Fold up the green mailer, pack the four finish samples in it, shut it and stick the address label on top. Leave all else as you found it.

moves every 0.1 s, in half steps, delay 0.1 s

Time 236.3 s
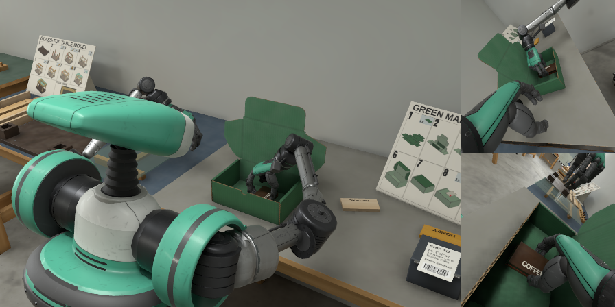C528 R525701547499600500416499555048t515516624i523579625m506579625r490543556l478542551e545661454 L464669574507600498403507523041t515482624i524425625m507425626r490460566l478461560e389668536

Rt501511498i500494499m500494499 L502440498
R500498500t500499500i500501500m500501500 L502442498
R500486498t500499500 L500446500
R501468496t500499500i500502500m500502500 L500452500
R501436494t500499500i500502500m500502500 L500464500
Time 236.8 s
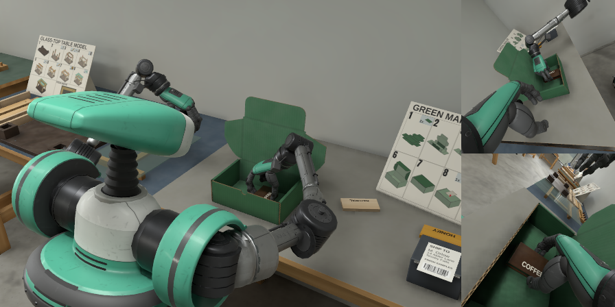C528 R525699547499600500417499555054t515512624i524581625m506581625r490543556l478542551e545660454 L465655574507600498403507523041t515482624i524425625m507425626r490460566l478461560e394661539

R501412494t500495500i500506500m500506500r500499501l500499501 L498478498e495482503
R504400490t500491500i500509500m500509500r500499502l500499504
R511402486500502500500t500496500i500504500m500504500r500498506l500499503 L498496500
R538418470500510500500t500496500i500505500m500505500r500499504l501498505
R565440450498518500500t500497500r500498506l500500503e543478448
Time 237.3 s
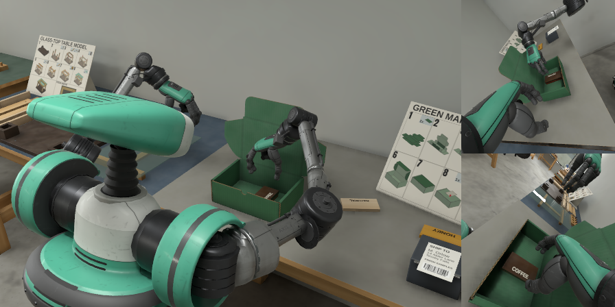C528 R529676543500600501418499557068t515506624i524589625m507589625r490541561l478540555e549651452 L464652574507600498403507523041t515482624i524425625m507425626r490460566l478461560e393658539

R591460430498526500500r500499505l500500503e555488424
R602468422500530500500t500497500l500500502e555494414
R609474421500530500500t500497500i500501500m500502500e545498412
R610476427500532502500t500497500i500502500r500500501l501500501e535494423
R613480444498532502500i500502500m500502500l501500501e524490441
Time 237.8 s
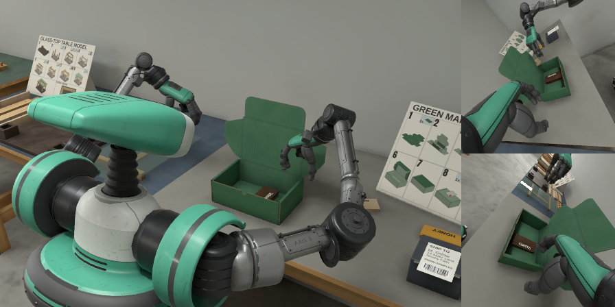C528 R554667524500600501436499576076t515501624i524592625m507593625r490540565l478539558e561649431 L465652574507600498403507523041t515482624i524425625m507425626r490460566l478461560e393658539

R616488463498534500500t500498500i500502500m500502500e515488462
R616492487498536500500i500502500
R612492511500542500500
R599498541500548498500
R588500566500556498500
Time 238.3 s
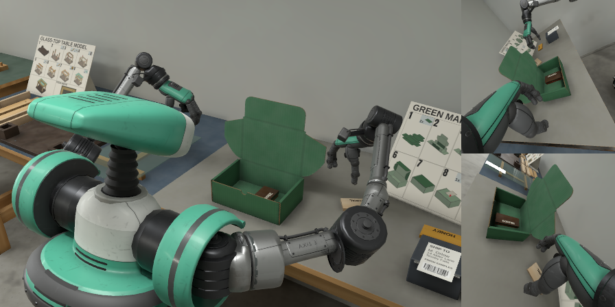C528 R583665522499600500466499594080t515499624i524595625m507594625r490540566l479539559e562645430 L465652574507600498403507523041t515482624i524425625m507425626r490460566l478461560e393658539

R576500580498558498500
R566500578500554498500
R547498559501540496500
R530498538501526496500
R513498518501512496500
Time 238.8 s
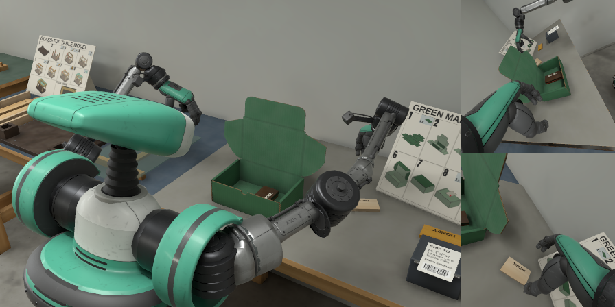C528 R598665538498600500506500600080t515499624i524595625m507594625r490540566l479539559e551636449 L465652574506600498403507523041t515482624i524425625m507425626r490460566l478461560e393658539

R503500509
hold
hold
hold
R500498500
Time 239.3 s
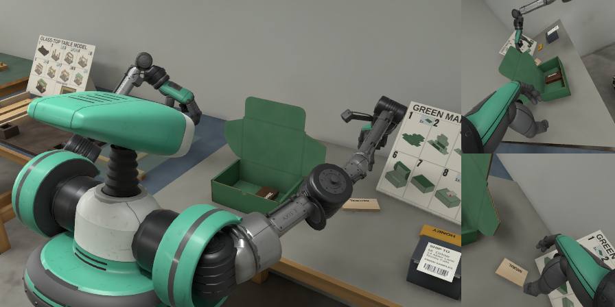C528 R599665539500600500507500600080t515499624i524595625m507594625r490540566l479539559e550636451 L465652574507600498403507523041t515482624i524425625m507425626r490460566l478461560e393658539

R500506500 L500506500
R500524502e510534500 L500522502e508530503
R502546502498500502500e520568499 L501542504e515556509
R504564503e526596500 L503560505498500502500e516574513
R504560503e526600500 L503560505e512572514
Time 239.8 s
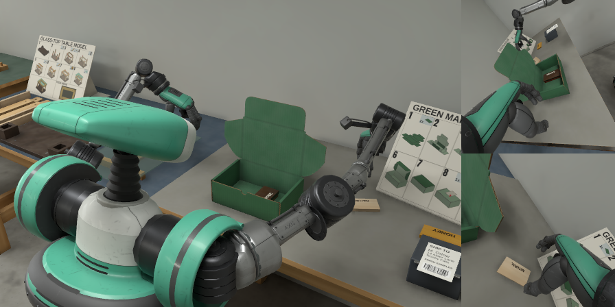C528 R599674539499600499507501600080t515499624i524595625m507594625r490540566l479539559e553648451 L465661574506600497403507523042t515482624i524425625m507425626r490460566l478461560e395668540

R502548500e522590500 L500548500e510564514
R498536498e520580503 L499538496e510560514
R496534497e517578507 L497534495e511558516
R498530498500500500500e515578509 L498532498e511556518
R498516498e514568513 L498520498e513546520
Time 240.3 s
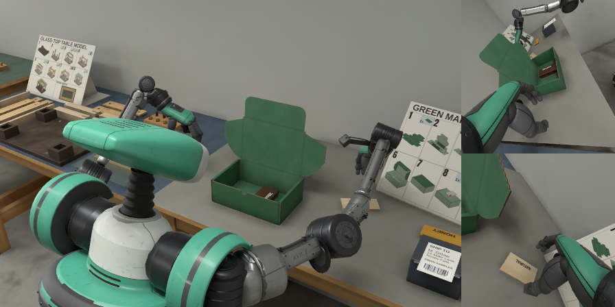C528 R599686539499600500508500600080t515499624i524595625m507594625r490540566l479539559e558670451 L465672574506600497403507523042t515482624i524425625m507425626r490460566l478461560e398684544

R499496496500500498500e506538511 L496500497502500498500e510524514
Re499510506
hold
L499502496
R500508502500500502500
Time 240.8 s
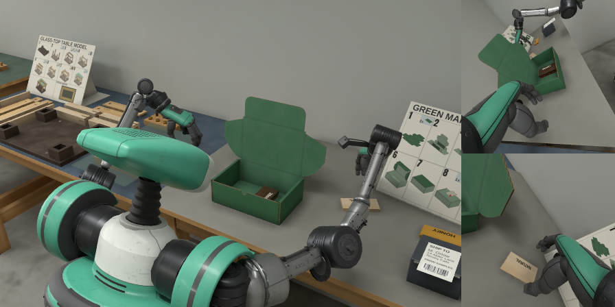C528 R599684538500600500508500600080t515499624i524595625m507594625r490540566l479539559e559674453 L464671574507600498403507523042t515482624i524425625m507425626r490460566l478461560e399687546

R502510502
R502522500
R502540500i500499500
R504560503
R506570503
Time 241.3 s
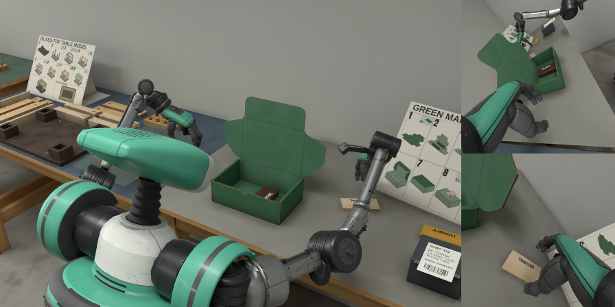C528 R599692539500600500508500600080t515499624i524594625m507594625r490540566l479539559e559679452 L464672574507600498403507523042t515482624i524425625m507425626r490460566l478461560e399687546

R504566503
R500554500
R498540500
R498528500
R500514500
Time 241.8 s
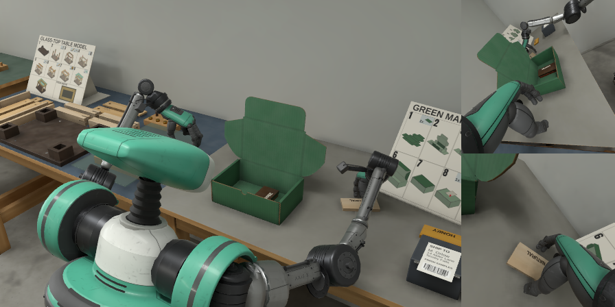C528 R600705539500600501508499600080t515499624i524594625m506594625r490540566l479539559e559686450 L465672574507600498403507523042t515482624i524425625m507425626r490460566l478461560e399687546

Rm500500501
hold
Rt500503500i500496500m500496501
Rt500505500i500494500m500495500
Rm500495500
Rt500505500i500494500m500495500
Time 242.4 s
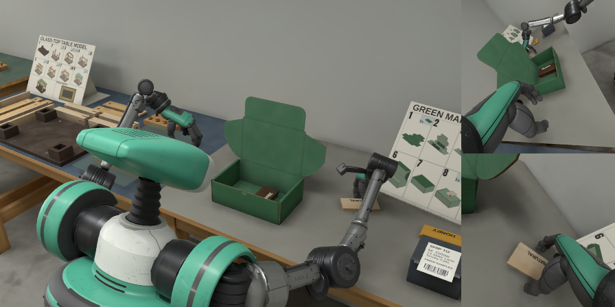C528 R600705540500600501508499600075t515501624i524589625m506592625r490540566l479539559e559686449 L464672574507600498403507523042t515482624i524425625m507425626r490460566l478461560e399687546

Rt500506500i500494500m500495500
Rt500506500i500494500
Rt500506500i500495500m500495500
Rt500506500i500495500m500495501
Rt500506500i500495500m500495501
